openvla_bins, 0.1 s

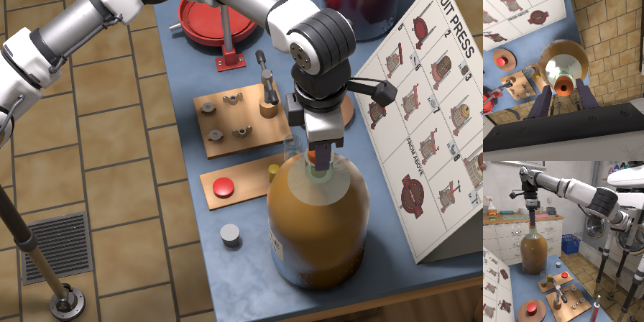R 112 -20 1164, 7 56 83, 9 82 -56, 47. Camera 1280, -7 -56 -83

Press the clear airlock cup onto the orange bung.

128 126 125 128 128 128 109
